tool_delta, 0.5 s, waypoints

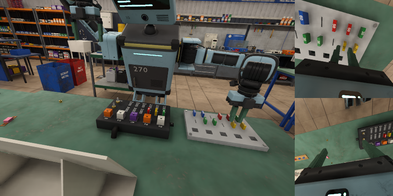R -272 36 673, 0 100 0, 99 0 -17, 110. L 399 311 468, 0 100 0, 99 0 -17, 24. Base. Camera 371, 2 44 90, 100 -6 0

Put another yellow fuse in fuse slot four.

L501501527500500500497 B500500500
